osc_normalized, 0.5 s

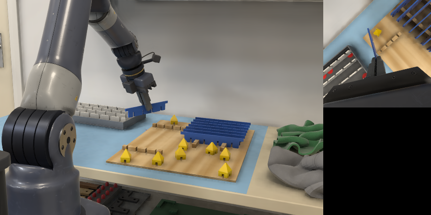R 610 -7 880, 38 -19 -91, -45 -89 0, 3. Base. Camera -534 -448 1171, 92 31 -23, 33 -94 2

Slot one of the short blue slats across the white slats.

[0.174, 0.348, -0.010, 0.001, 0.007, 0.410, 1.00, 0.000, 0.000, 0.000]
